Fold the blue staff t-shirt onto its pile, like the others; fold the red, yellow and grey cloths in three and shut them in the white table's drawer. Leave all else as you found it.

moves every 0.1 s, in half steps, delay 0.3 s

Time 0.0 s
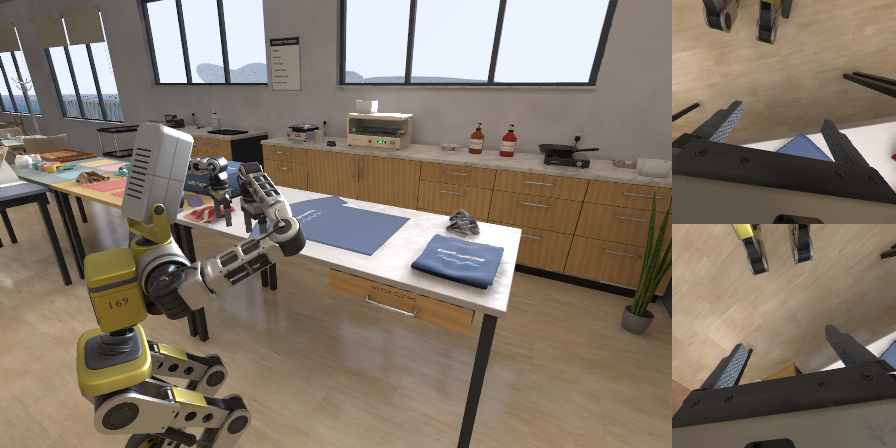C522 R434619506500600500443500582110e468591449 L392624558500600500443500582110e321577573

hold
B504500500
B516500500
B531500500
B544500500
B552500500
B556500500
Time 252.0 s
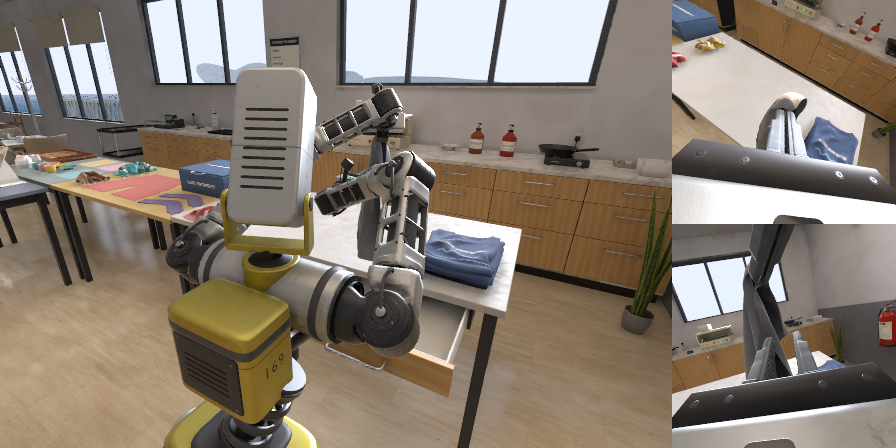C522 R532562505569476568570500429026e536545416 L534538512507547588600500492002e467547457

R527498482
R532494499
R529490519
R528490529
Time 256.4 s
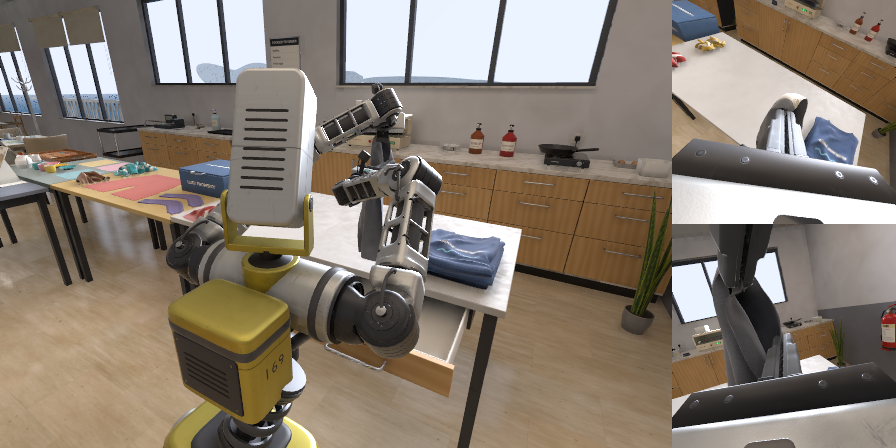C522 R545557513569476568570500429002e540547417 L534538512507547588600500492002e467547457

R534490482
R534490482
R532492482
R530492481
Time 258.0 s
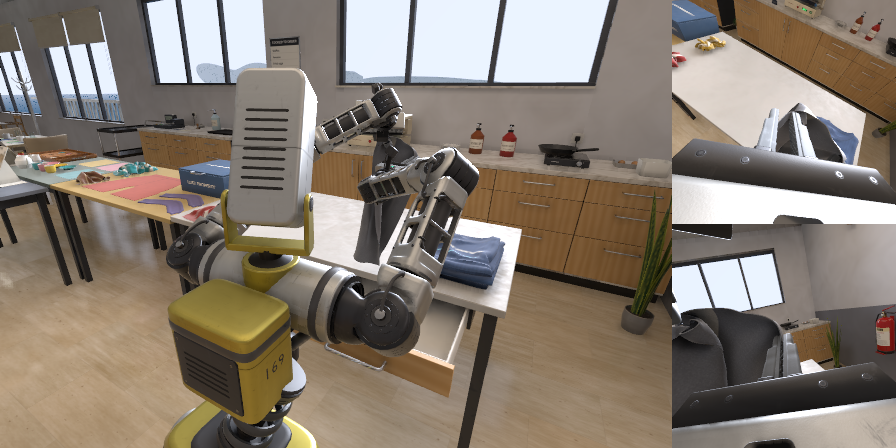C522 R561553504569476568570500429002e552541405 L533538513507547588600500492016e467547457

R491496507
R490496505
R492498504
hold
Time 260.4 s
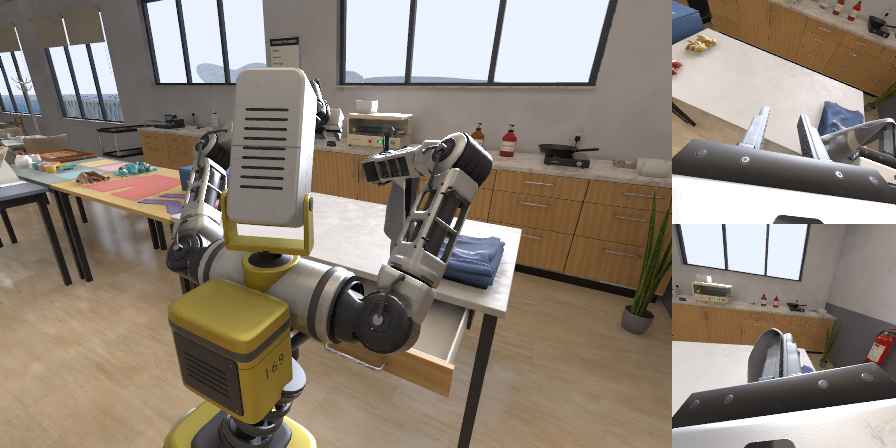C522 R557548503558497581575463445002e553533395 L495538506525551582596501470040e421543472

R496490486472492490500e516500478 L456528499496514501500
R496492488472490490500e512500483 L463528497496516501500
R492490487474490489500e514502486 L465528496495516502500
R492492487475490487500e508498488 L470526494496510505500
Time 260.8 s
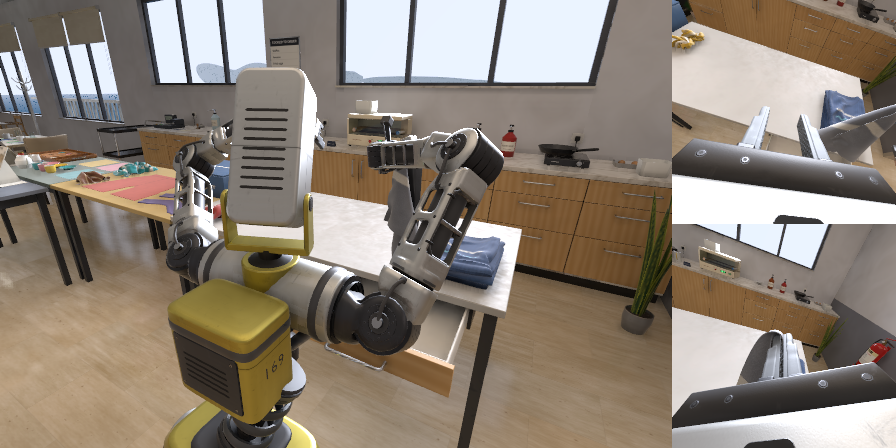C522 R556546500554511584574447459002e554530389 L483544507534554577591501459040e405550475

R494492487476490485500 L475526491498506506500
R491490488476490485500 L478526490499504504500
R488490487476490483500 L475526491499504504500
R488490487476488483500 L475526491500502506500
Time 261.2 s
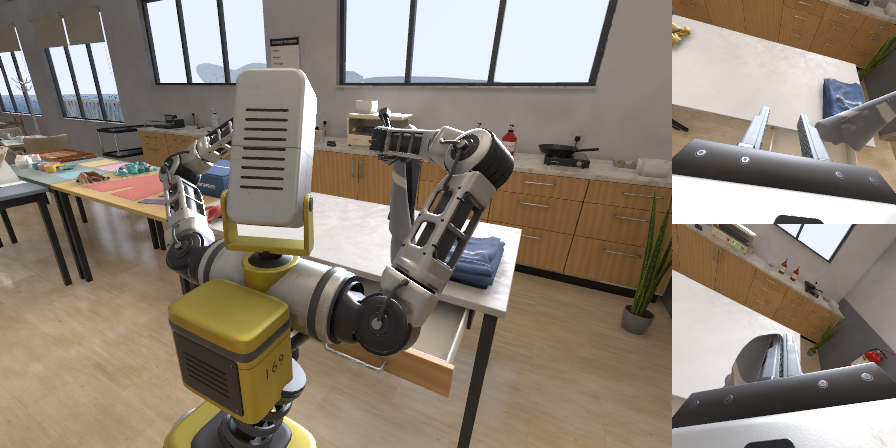C522 R555544497549523584572434477002e557530385 L476550506540557572587502451040e395557475

R488490487476488483500 L477526492500502506500
R488490485476490483500 L480526491498504506500
R486490486476490483500 L480528491498504506500
R484490486476488485500 L480528491501502504500
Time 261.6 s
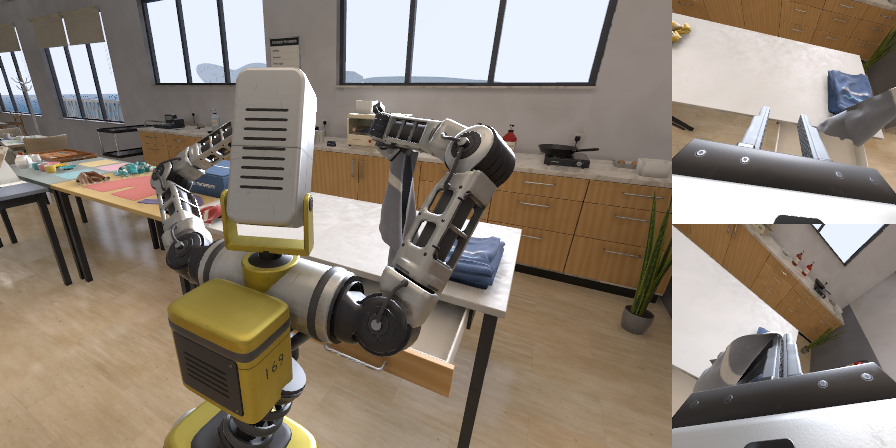C522 R552541495545533583564423496002e556529383 L471556504540559571585505448040e389561474

R484490484476488485500 L482528491501502504500
R484488484478488484500 L484528492498504506500
R482488485478490484500 L484530490498504506500
R483488483476490483500 L486530491500504506500
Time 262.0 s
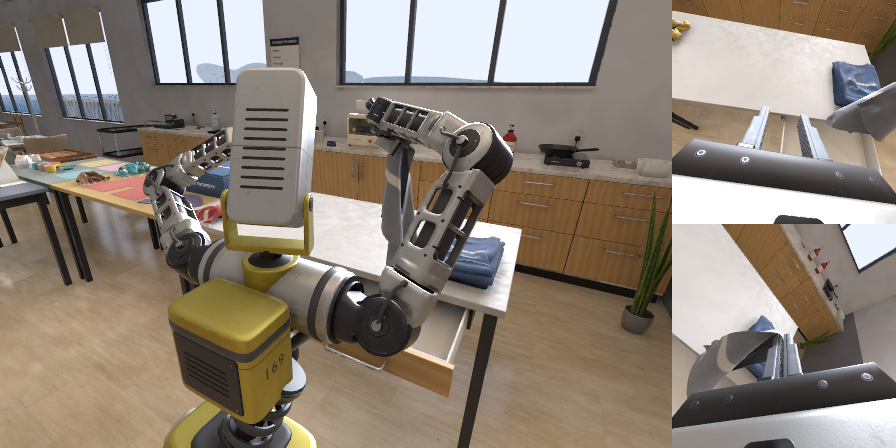C522 R549539491542543580554417516002e554528382 L466562502539560570584508446040e384565473

R483488483476488483500 L488530492500504506500
R482490485479490486500 L491528490
R486490486481492487500 L493524491499502504500
R487492489485492488500 L494518494499502504500
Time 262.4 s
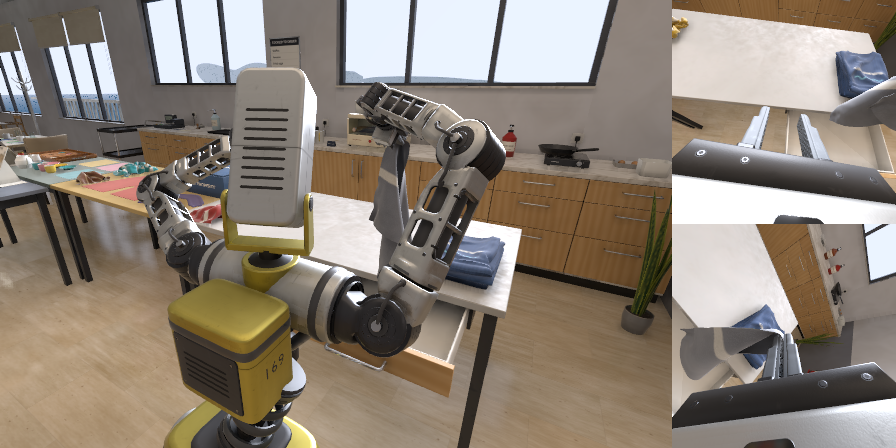C522 R545536488542551575541416535002e552527383 L463569500539562568582511444040e380569471

R490494492490494492500 L498514495
R497496497495498496500 L499508497
hold
hold
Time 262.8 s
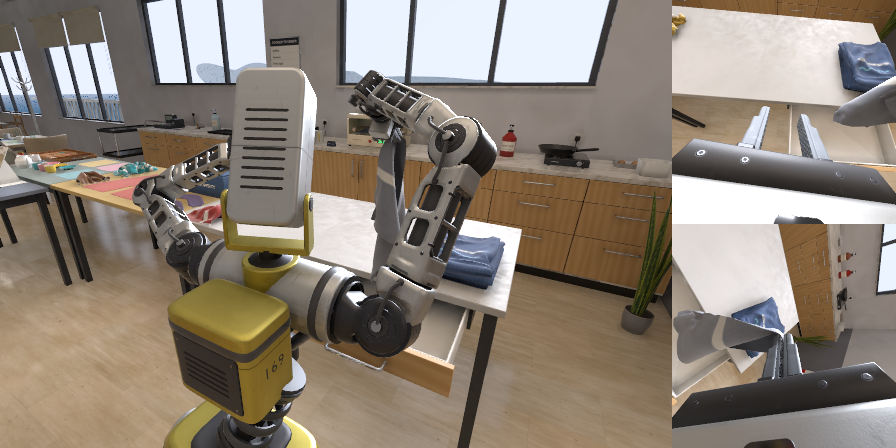C522 R542535485542557571531418548002e549526384 L461574498538564567581513442040e377572470

hold
hold
hold
hold
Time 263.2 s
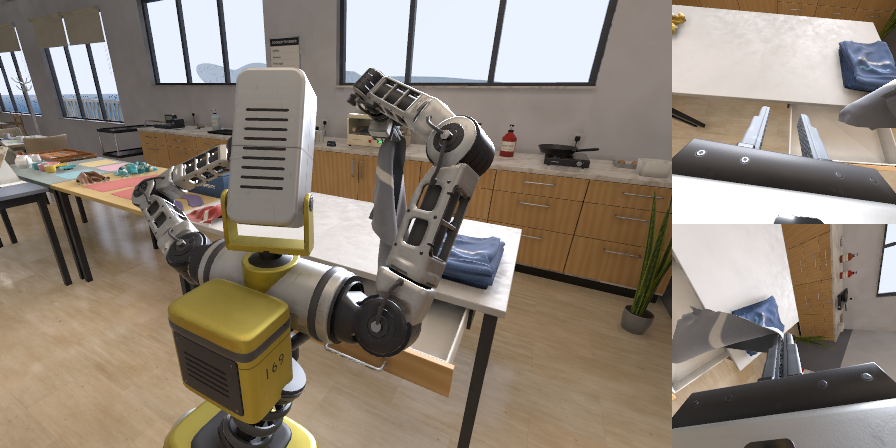C522 R541534485542558570530418549002e548525385 L461574498538564567581513442040e377572470

hold
hold
hold
hold
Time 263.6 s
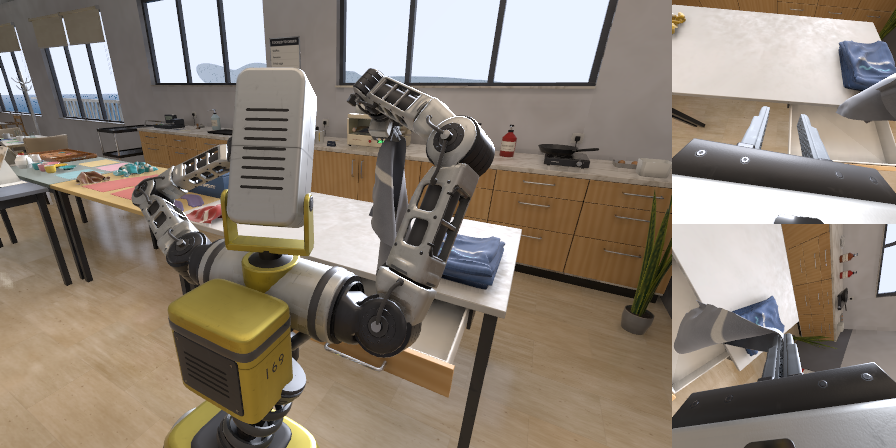C522 R541534485542558570530418549002e548525385 L461574498538564567581513442040e377572470

hold
hold
hold
hold
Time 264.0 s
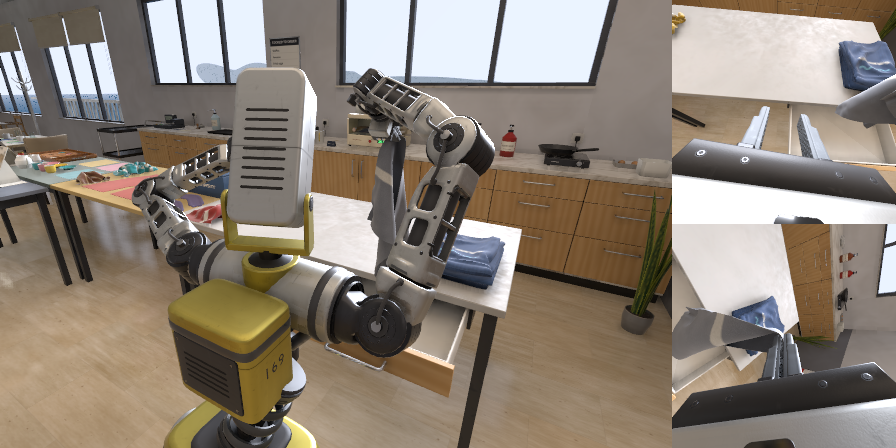C522 R541534485542558570530418549002e548525385 L461574498538564567581513442040e377572470

hold
hold
hold
hold
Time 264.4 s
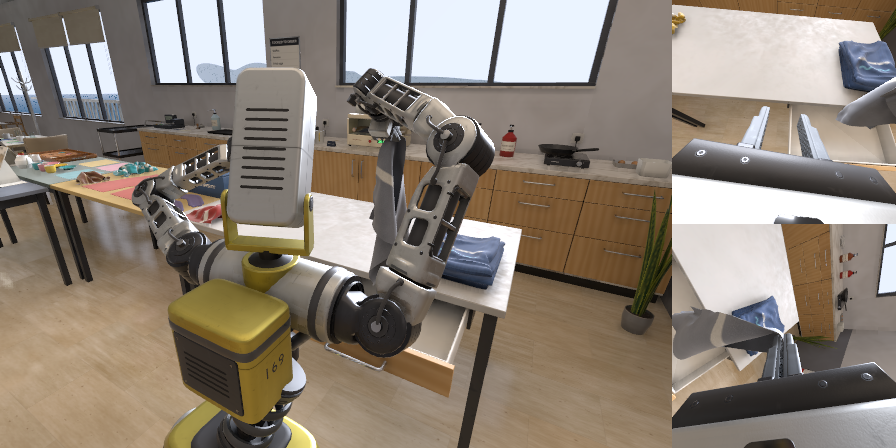C522 R541534485542558570530418549002e548525385 L461574498538564567581513442040e377572470

hold
hold
hold
hold
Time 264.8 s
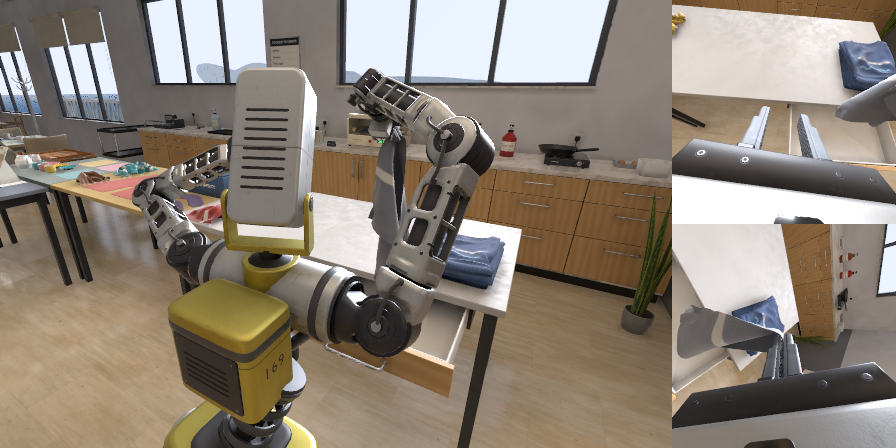C522 R541534485542558570530418549002e548525385 L461574498538564567581513442040e377572470

hold
hold
hold
hold
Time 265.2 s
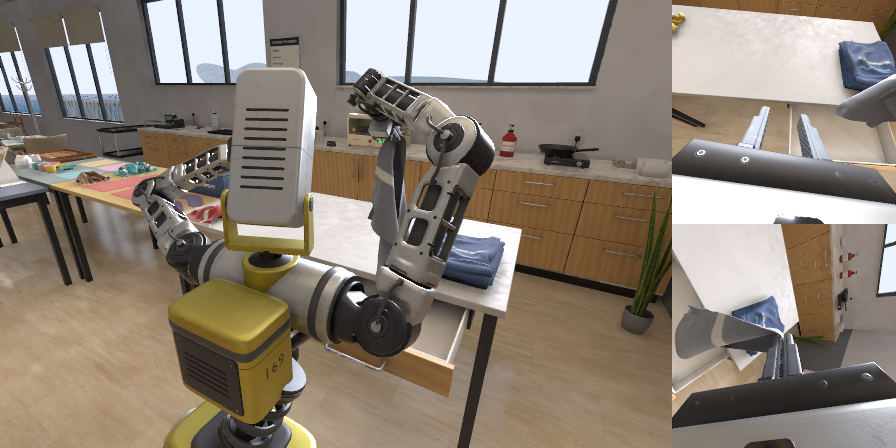C522 R541534485542557570530418549002e548525385 L461574498538564567581513442040e377572470

hold
hold
hold
hold
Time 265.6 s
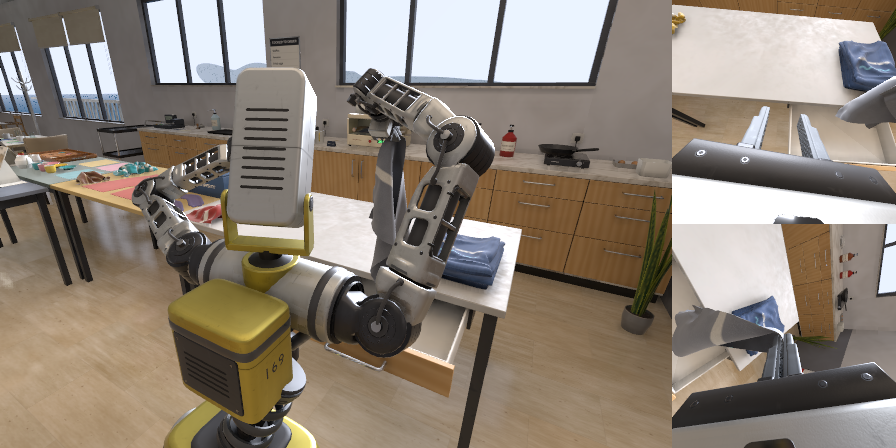C522 R541534485542558570530418549002e548525385 L461574498538564567581513442040e377572470

hold
hold
hold
hold
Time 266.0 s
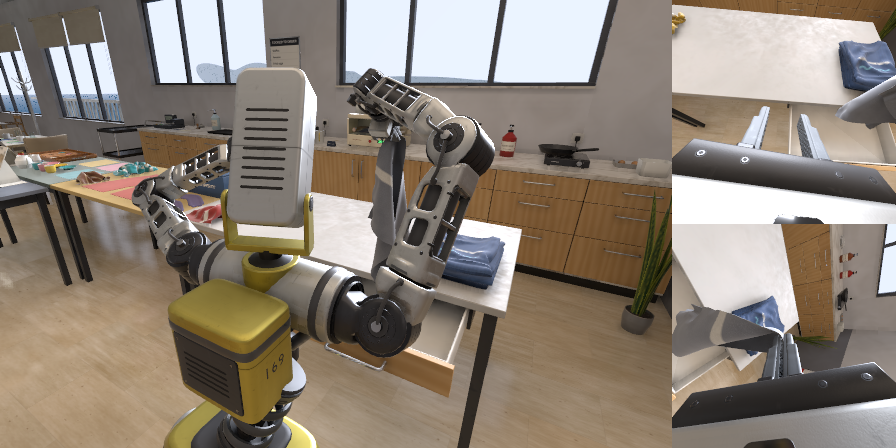C522 R541534485542558570530418549002e548525385 L461574498538564567581513442040e377572470

hold
hold
hold
hold
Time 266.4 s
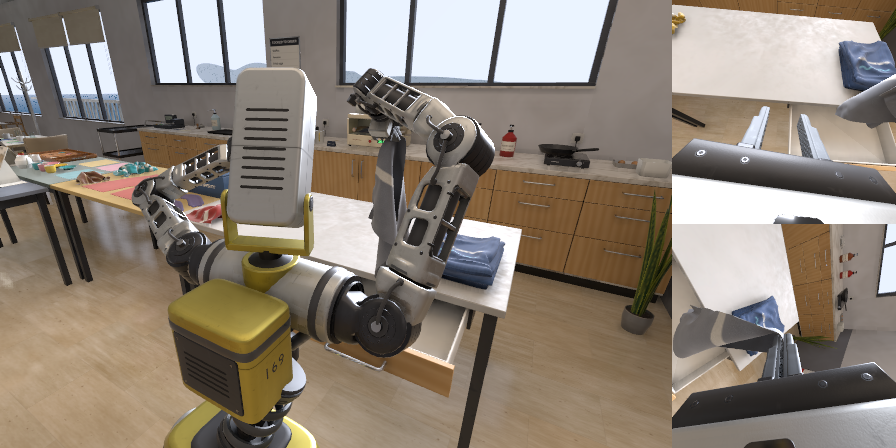C522 R541534485542558570530418549002e548525385 L461574498538564567581513442040e377572470

hold
hold
hold
hold
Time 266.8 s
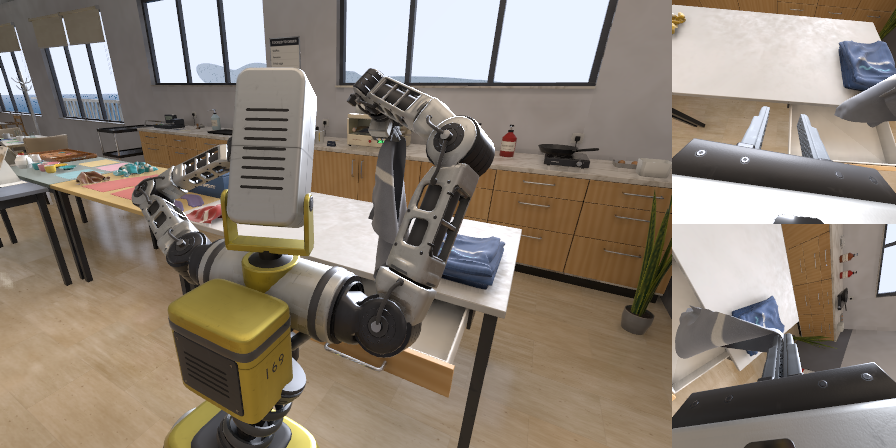C522 R541534485542558570530418549002e548525385 L461574498538564567581513442040e377572470

hold
hold
hold
hold
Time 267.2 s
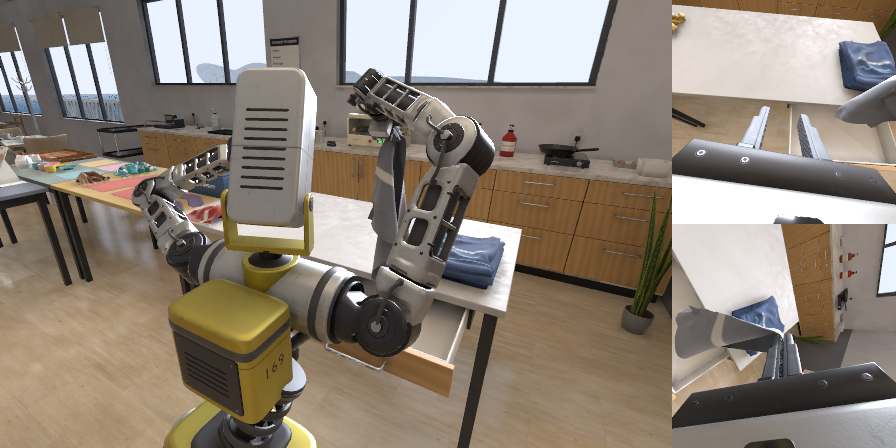C522 R541534485542558570530418549002e548525385 L461574498538564567581513442040e377572470

hold
hold
hold
hold
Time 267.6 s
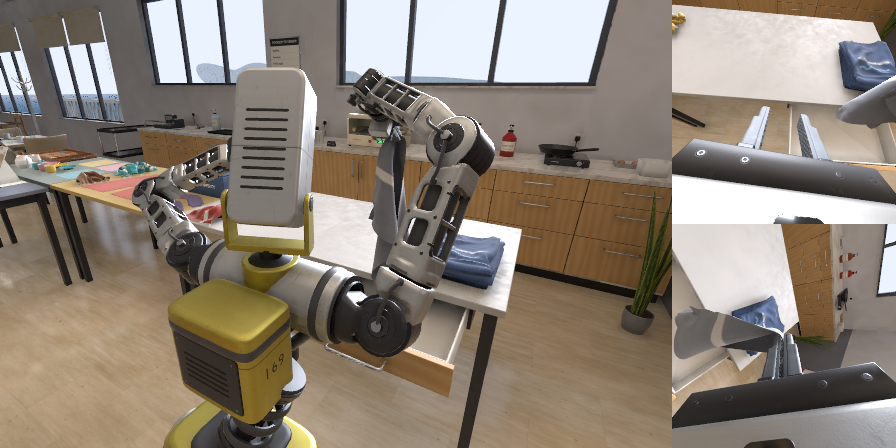C522 R541534485542558570530418549002e548525385 L461574498538564567581513442040e377572470

hold
hold
hold
hold
